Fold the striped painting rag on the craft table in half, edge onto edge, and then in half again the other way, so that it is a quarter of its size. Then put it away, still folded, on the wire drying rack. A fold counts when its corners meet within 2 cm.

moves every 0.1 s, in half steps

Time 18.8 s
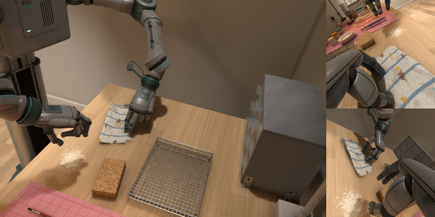C537 R449626378515598509584483551050t515515622i524580623m506581623r491531578l482532569e338575369 L486647424476597499516504599042t515481622i523424622m506424623r491469579l482468570e487583530

hold
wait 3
L499504501503500500500
L499504504503496500500
L500504506500492500500
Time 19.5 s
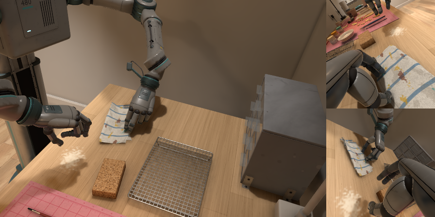C537 R449626378515598509584483551050t515515622i524580623m506581623r491531578l482532569e338575369 L485648425476597500514503599041t515480622i523424622m506424623r491469579l482468570e487582529

L501504510500488500500
R500500500 L499504513500486500500
L499504513500486500500
L499506513500486500500
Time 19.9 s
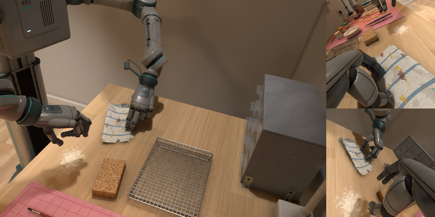C537 R449626378515598509584483551050t515515622i524580623m506581623r491531578l482532569e338575369 L485648426476597498505503600041t515479622i523424622m506423623r491469579l482468570e487580533

L500506511500488500500t500502501m500501500
L500506508500490500500t500503501
L500506506t500504501
hold
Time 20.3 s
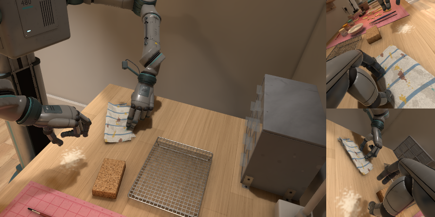C537 R449626378515598509584483551050t515515622i524580623m506581623r491531578l482532569e338575369 L486648428477597496498503600039t516478622i523424622m506424623r491469579l482468570e487579536

Lt500505501
Lt499506501
Ri500501500
Rt517508501i501512499m500505500r500501502 Lt499507501
Rt543530493i502534491m500526500r499509518l499502506
Rt553552477i502549479m499546492r494551539l491521527 Lt499507501
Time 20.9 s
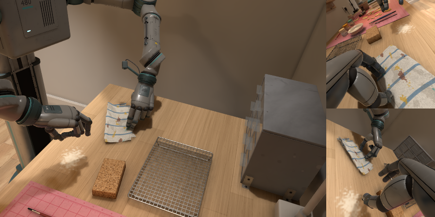C537 R449626378515598509584483551054t544530622i525601619m506595624r491535589l482533573e338575369 L486648428477597496498503600041t516480622i523424622m506424623r491469579l482468570e487579536

Rt536567461i502544475m499557478r492589527l481558530
Rt503565456m498544475r491597497l478579508
Rt487542470i500510490r497566478l485565490 Lt498506501
Rt486520487l493528488
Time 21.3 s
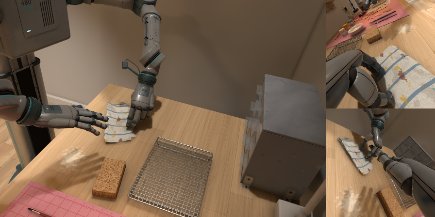C537 R449626378515598509584483551026t562600575i527636597m504647600r482636599l460611590e338575369 L486648428477597496498503600042t516481622i523424622m506424623r491469579l482468570e487579536

Rt491502502i500497503m500493507r501505495l499507494
Rt494492511i502490510m500453525r502475517l501493505
Rt487484516i503484513m501403509r505424519l507464514
Rt479480516i502482513m501394470r508400489l517429499 Lt498506500
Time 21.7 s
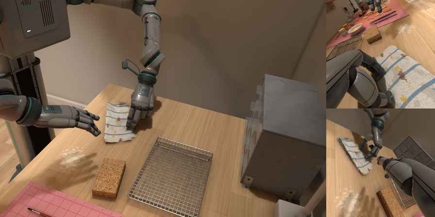C537 R449626378515598509584483551000t550591588i529625607m505579623r485592619l462592600e338575369 L486648428477597496498503600042t515481622i523424622m506424623r491469579l482468570e487579536

Rt480484512i501488508m501428455r508416459l519426474
Rt486493503i500491505m500471461r505455452l523453462
Rt494496501i500493504r502486471l513486476
Rm500498493l501497490 Lt498504501m500499500
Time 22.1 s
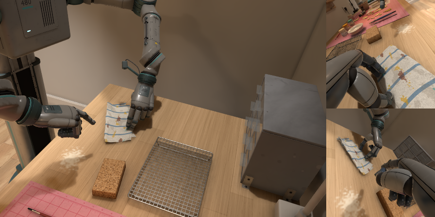C537 R449626378515598509584483551000t533580594i529612615m505529577r492526570l481529569e338575369 L485648428477597496498503600043t515482622i523424622m506424623r491469579l482468570e487579536

R508502503499498501500t500498500 Lt499504501m500501500
R534508514496490507500i500499500l501499497 Lt500494499i500504500m500505499r500501497l501500498
R560514525492480511500l501500498 L500506503t501486497i500508500m500509498r500501496l501501496
R572520529490478513500l501500498 Lt501483496i500510499m500510497r500501496l502501496
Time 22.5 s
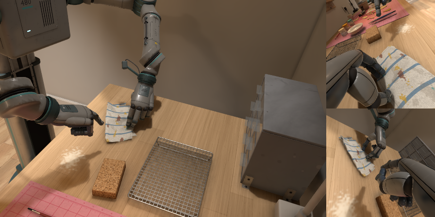C537 R455627381510599507581488558000t533579595i529610616m505529575r492526569l481529566e348581367 L485648428477597496498503600035t515478621i523427623m506428622r492469577l482468568e487579536

R572522532490478513500l501500498 Lt501489498m500507499r500501496l502501496
R567522529490480510500e596534505 Lt500498500i500504500r500501496l502500496
R560524528490480510500e589528512 Lt500503502i500501501r500501496l501501496
R555528527490482510500e584518515 Lt499505502m500501501r500501496l501501497
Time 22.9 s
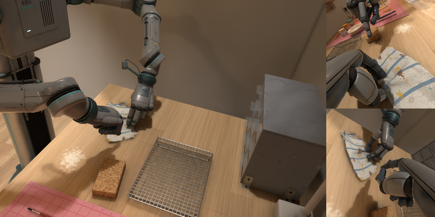C537 R471633388499600500570501572000t533578595i529610615m505529575r492526568l481529564e369588367 L485648428477597496498504600020t516469620i523434623m506435621r492470572l484469562e487579536

R552528524490484507500e575514518 Lr500501496l500500498
R547528521492486506500 Li500501500m500501501r500500497l500499500
R540528517493488504500 L499504501501500501500r500499499l499499503
R535528515493488504500 Lm500501501r500499501l500499504
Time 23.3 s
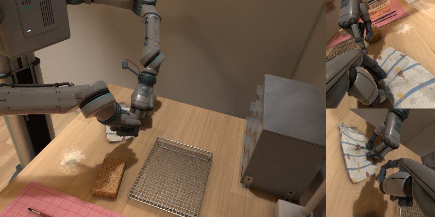C537 R481640392495600494561508578000t533578595i529610615m505529575r492526568l481529564e384591372 L485648428477597496498503600022t515472621i523435623m506435622r492470570l483469562e487579536

R527526513494490503500 Lt500502501r500499502l500499505
R517514508 Lr500500502
L499504501r499500502l500500504
Ll500500503
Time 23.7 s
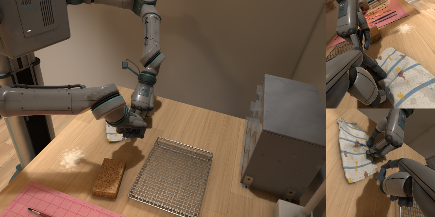C537 R484642393494599492559510580000t533578595i529610615m505529575r492526568l481529564e390591374 L485648428477597496498504600022t515473621i523435623m506436622r492470574l483469566e487579536

Lr500500501
R501504501 Ll500499502
R501514510
R502522521 Lr500499500
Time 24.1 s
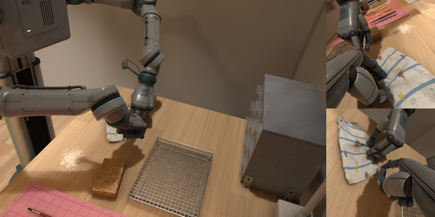C537 R484644394494599492559510580000t533578595i529610615m505529575r492526568l481529564e390592374 L485648428477597496498503600022t515473621i523435623m506436622r492470575l482468568e487579536

R503524520
R501520513 Ll500500501
hold
R500504503
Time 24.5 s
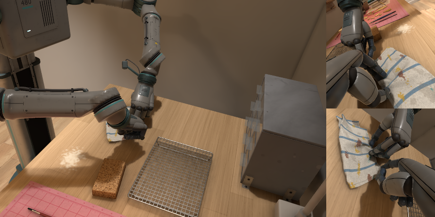C537 R484647397494599492559510580000t533578595i529610615m505529575r492526568l481529564e390593375 L485648428477597496498503600022t515473621i523435623m506436622r492469576l482468568e487579536

R500502500
R500504500
R500504500
R501504501
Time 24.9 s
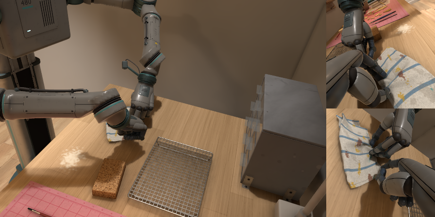C537 R484648397494599492559510580000t533578595i529610615m505529575r492526568l481529564e390593375 L485648428477597496498503600022t515473621i523435623m506436622r492469576l482468568e487579536

R501504501
R501504501
hold
R501502499
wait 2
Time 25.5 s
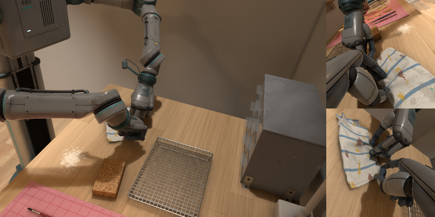C537 R484649397494600492559510580000t533578595i529610615m505529575r492526568l481529564e390594375 L485648428477597496498503600022t515473621i523435623m506436622r492469576l482468568e487579536

hold
R500504500
hold
R500504500499500501500
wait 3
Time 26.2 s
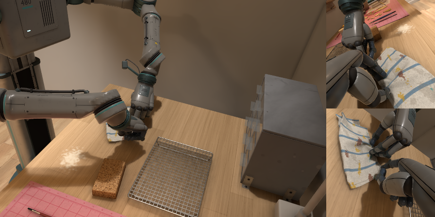C537 R484649397494599492559510580000t533578595i529611615m505529575r492526568l481529564e390594375 L485648428477597496498503600022t515473621i523435623m506436622r492469576l482468568e487579536

L499506504500496500500
Ri499499501 L499504510500492500500
L497504514501492501500
L497506511501490501500
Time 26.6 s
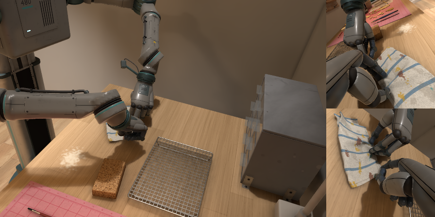C537 R484649397494600492559510580000t533578595i529610616m505529575r492526568l481529564e390594375 L485648430477597495493504600023t515473621i523435623m507435623r492469576l482468568e487578538

L497506511501490501500
L497506511503490500500
L497506511501492499500
L499506510500494500500
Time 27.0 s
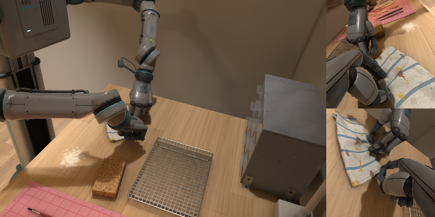C537 R484649397494600492559510580000t533578595i529610616m505529575r492526568l481529564e390594375 L484648431478597493486504599023t515473622i523435623m507435623r492469576l482468568e486576540

L499506510501494501500
hold
Ri500500499 L499506504501498501500
hold
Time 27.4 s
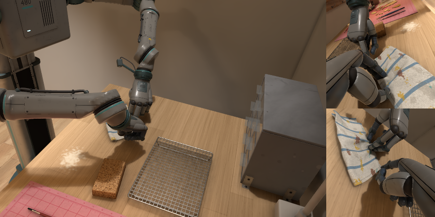C537 R484649397494600492559510580000t533578595i529610616m505529575r492526568l481529564e390594375 L484648432478597493484504599023t515473622i523435623m507435623r492469576l482468568e486575542

hold
hold
Lr500501500
Ri500499501 L500504506t500503500i500496500m500498500r500500501l501499501
L499504510500500500500t500507500i501491500m500491500l500499502
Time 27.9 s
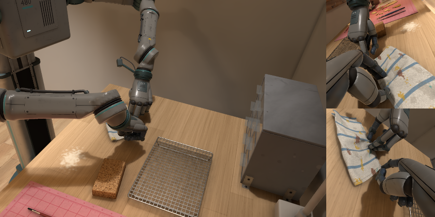C537 R484649397494600492559510580000t533578595i529611615m505529575r492526568l481529564e390594375 L484648433477597493483504599024t515473622i523435623m507434623r492469576l482468569e486575542

L499504513t500509500i500488500m500488500r499500502
L499504510t499509500i500490500m499489500
L499504507499500501500t499508501m499491500
L500504506t499507501i500498500
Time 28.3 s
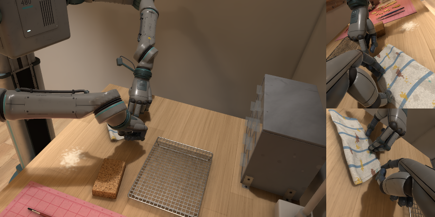C537 R484649397494600492559510580000t533578595i529610616m505529575r492526568l481529564e390594375 L484648435477597492483504598043t516480621i523422623m506422623r491469578l481468570e485575544

Ri500499501 L500504506500500500500t499507501m500499500
L500504503m500502500
Lt498507501
Lt499497500i500503500r500500499l501500500
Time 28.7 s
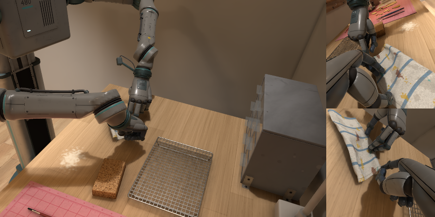C537 R484649397494600492559510580000t533578595i529610616m505529575r492526568l481529564e390594375 L484648435477597492483504598046t516483622i523422623m506421623r491469578l481468570e485575545

Lt500489498i500506500m500504499r501501496l501501497
Ri500499500 Lt501482496i499509499m500507498l502501496
Li499508499m500507498r500501496
Ri500500499 Lt500492499m500506500r500501496l502500496
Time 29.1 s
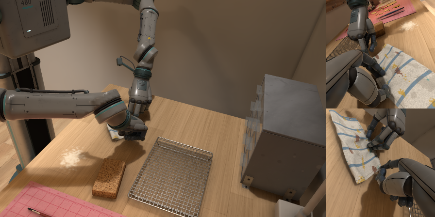C537 R484649397494600492559510580000t533578595i529610616m505529575r492526568l481529564e390594375 L484648435477597492483504598022t517467618i523431622m506428621r492470575l483469566e485575545

Lt499501501i500502500m500503500r500501496l501500496
Lt499504502m500501501r500501496
R500504500 Lt499505502i501500501r500501496l501501496
Lr500500496l500500498
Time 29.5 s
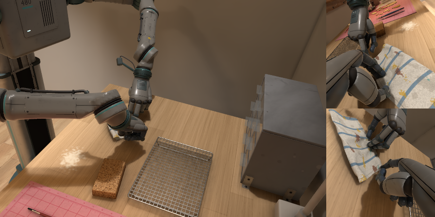C537 R484649397494600492559510580000t533578595i529610615m505529575r492526568l481529564e390594375 L484648435477597492483505598024t516470620i523432622m506429622r492471571l483469562e485575545

Ri500499501 Lt500503501m500500501r500500498l500500501
Lr500499500l500500503
R500494497 L500496500t500503501i500499500r500499501
R497476494 L499484499500498500500t500507501i500495500m500496501r500499503l500499505
R491456492501502499500 L496470499500496497500t499512501i500489500m500492500r499499506l499499506
